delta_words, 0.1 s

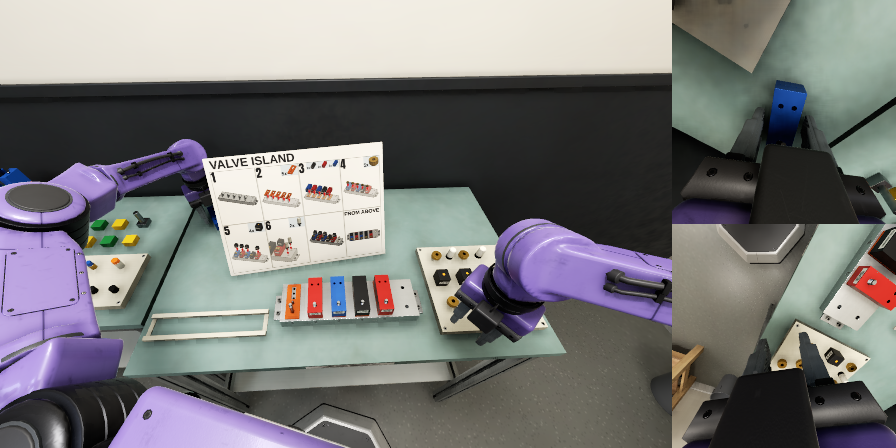R 235 453 164, 0 100 0, -66 0 75, 39. L -374 582 551, 0 100 0, -84 0 -55, 50. Base. Head 14 49. Camera 603, 0 75 66, 100 0 0

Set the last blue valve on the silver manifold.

R right 0 L down 1 away 1
